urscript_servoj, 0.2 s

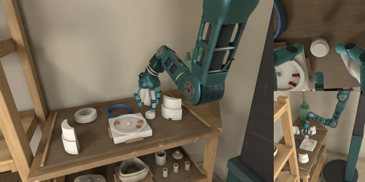R joints 4 6 102 33 -85 127, 454 35 78, 0 0 -100, -59 -81 0, 72, tips 0 -44 153, 38 22 153, -38 22 153. Torso joints 780. Base. Camera -229 316 449, 88 -28 -38, -33 -94 -5
servoj([0.0645, 0.1112, 1.7789, 0.5739, -1.4789, 2.2084])
rq_move(131)
set_thumb([0.000, -0.044, 0.153])
set_index([0.038, 0.022, 0.153])
set_middle([-0.038, 0.022, 0.153])
set_torso([0.780])
set_base([0.000, 0.000, 0.0000])

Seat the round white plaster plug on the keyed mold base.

servoj([0.0671, 0.1041, 1.7127, 0.5800, -1.4178, 2.1649])
rq_move(132)
set_thumb([0.000, -0.043, 0.153])
set_index([0.037, 0.021, 0.153])
set_middle([-0.037, 0.021, 0.153])
set_base([0.000, 0.000, 0.0001])
